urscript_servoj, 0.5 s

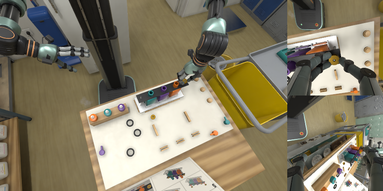R joints -42 8 136 55 -90 -83, 188 -76 196, -3 76 -65, 1 65 76, 126, tips 0 -75 146, 12 74 147, -12 74 147. L joints -24 57 117 51 -82 -69, 323 409 148, 0 0 -100, 3 100 0, 17, tips 0 17 145, 12 -16 147, -12 -17 146. Torso joints 945. Base. Camera 590 126 692, -37 11 -92, 17 98 5
servoj([-0.7348, 0.1422, 2.3733, 0.9637, -1.5668, -1.4477]) # right
rq_move(0) # right
set_thumb([0.000, -0.075, 0.146]) # right
set_index([0.012, 0.074, 0.147]) # right
set_middle([-0.012, 0.074, 0.147]) # right
servoj([-0.4133, 0.9959, 2.0422, 0.8885, -1.4395, -1.2024]) # left
rq_move(222) # left
set_thumb([0.000, 0.017, 0.145]) # left
set_index([0.012, -0.016, 0.147]) # left
set_middle([-0.012, -0.017, 0.146]) # left
set_torso([0.945])
set_base([0.000, 0.000, 0.0000])

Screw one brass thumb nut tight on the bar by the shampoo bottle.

servoj([-0.7349, 0.1410, 2.3739, 0.9621, -1.5678, -1.4478]) # right
servoj([-0.4004, 0.9788, 2.0371, 0.8799, -1.4564, -2.3269]) # left
rq_move(252) # left
set_thumb([0.000, 0.007, 0.141]) # left
set_index([0.012, -0.007, 0.144]) # left
set_middle([-0.012, -0.010, 0.144]) # left
set_base([0.000, 0.000, 0.0001])
